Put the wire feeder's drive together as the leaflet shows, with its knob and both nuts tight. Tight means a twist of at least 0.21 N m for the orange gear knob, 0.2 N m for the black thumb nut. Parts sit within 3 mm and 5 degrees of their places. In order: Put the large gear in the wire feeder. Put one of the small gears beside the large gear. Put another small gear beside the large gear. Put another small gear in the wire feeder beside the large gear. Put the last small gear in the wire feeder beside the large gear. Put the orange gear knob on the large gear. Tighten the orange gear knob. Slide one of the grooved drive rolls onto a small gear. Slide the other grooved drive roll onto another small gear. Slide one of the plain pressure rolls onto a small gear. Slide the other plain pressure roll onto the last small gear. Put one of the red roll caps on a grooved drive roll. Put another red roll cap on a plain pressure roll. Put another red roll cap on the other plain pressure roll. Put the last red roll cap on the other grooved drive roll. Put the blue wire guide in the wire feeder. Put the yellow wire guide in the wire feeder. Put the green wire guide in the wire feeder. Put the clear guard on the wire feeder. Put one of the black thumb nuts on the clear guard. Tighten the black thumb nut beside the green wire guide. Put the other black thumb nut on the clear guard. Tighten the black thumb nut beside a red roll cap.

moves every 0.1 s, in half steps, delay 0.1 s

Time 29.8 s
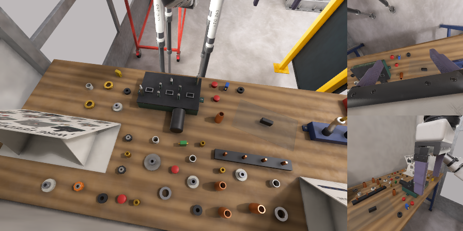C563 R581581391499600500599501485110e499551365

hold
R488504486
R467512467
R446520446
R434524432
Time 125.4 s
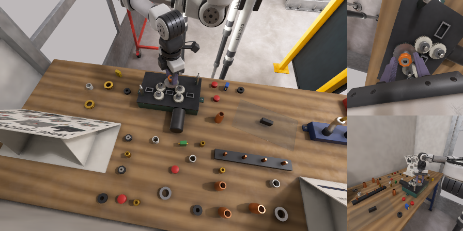C563 R497634359500600500563500422038e450588436

R500500500500478500500
R500500500
R500500500500500500479
hold
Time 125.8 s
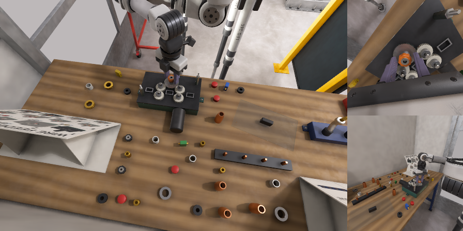C563 R497634359500600500576500435038e450589436

hold
hold
hold
hold
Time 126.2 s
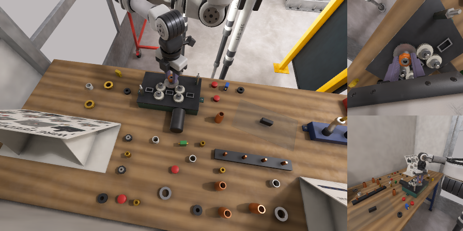C563 R497634359500600500576500435026e450589435

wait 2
R500500500500546500500
R500500500500592500500
R500500500500608500500
R500500500500608500500
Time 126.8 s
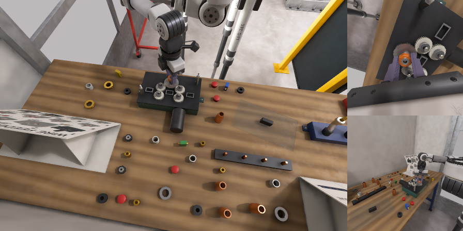C563 R497634359500600500532500405026e450584437

R500500500500608500500
R500500500500608498500
R500500500500610498500
R500500500500610498500
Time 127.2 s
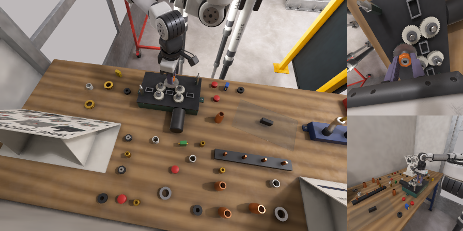C563 R497634359500600500453500412026e452575438

R502500500500608500500
R502500500500608500500
R502500500500610498500
R502500500500610498500e508482504
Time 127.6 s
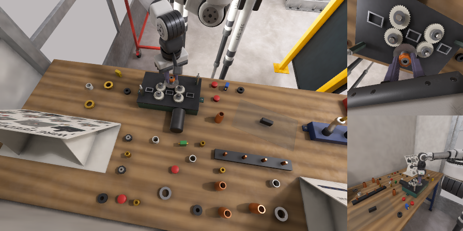C563 R496634359500600500403500475026e455566439

R502500500500608500500e500498500
R502500500498608500500e502496502
R502500500498608498500e502500502
R502500500500604498500e500500502
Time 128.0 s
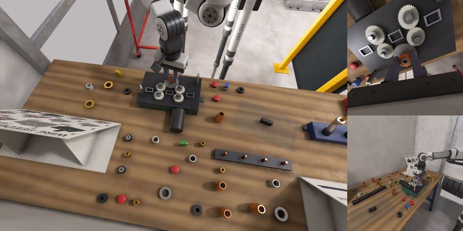C563 R496634359500600500415500553026e456565439

R502500500500586498500e494514500
R502500500498566498500e496518500
R502500500498556498500
R502500500498552498500
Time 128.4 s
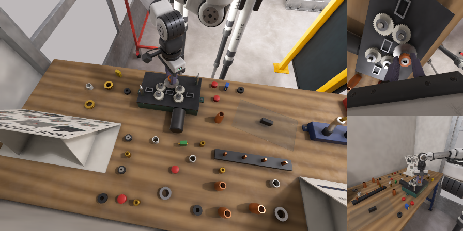C563 R496634359500600500455500589026e456565439

R502500500498552498500e504496502
R502500500500550498500e492522500
R502500500500532498500e490528498
R502500500500514500500
